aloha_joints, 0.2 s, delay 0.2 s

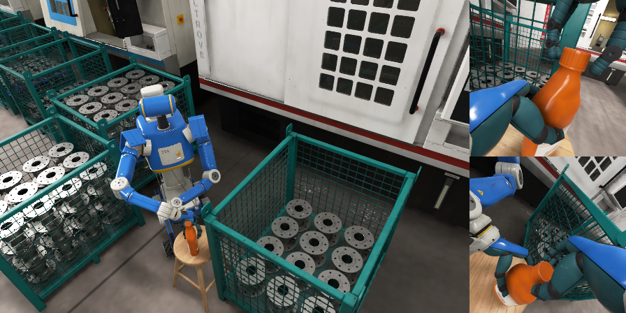R joints 75 42 -68 68 115 -67 -59, 631 -54 692, 0 0 -100, -5 100 0, 53, tips 15 13 125, 24 80 126, 7 80 126. L joints 37 5 -57 83 -29 -88 150, 623 -55 572, 75 -34 -57, -41 -91 0, 56, tips 15 -12 124, 20 -83 125, 4 -82 126. Torso joints 336. Base. Camera 1862 -199 2148, -73 27 -63, 39 92 -6
[0.646, 0.088, -0.999, 1.440, -0.505, -1.532, 2.622, 0.58, 0.015, -0.012, 0.124, 0.020, -0.083, 0.125, 0.004, -0.082, 0.126, 1.316, 0.728, -1.178, 1.195, 2.011, -1.168, -1.026, 0.55, 0.015, 0.013, 0.125, 0.024, 0.080, 0.126, 0.007, 0.080, 0.126, 0.336, 0.000, 0.000, 0.000]

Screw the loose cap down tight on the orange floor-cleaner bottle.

[0.646, 0.088, -0.998, 1.439, -0.504, -1.531, 2.623, 0.42, 0.018, -0.045, 0.117, 0.019, -0.061, 0.122, 0.005, -0.069, 0.123, 1.316, 0.728, -1.178, 1.195, 2.011, -1.168, -1.026, 0.20, 0.015, 0.024, 0.125, 0.024, 0.066, 0.126, 0.007, 0.066, 0.126, 0.336, 0.000, 0.000, 0.000]
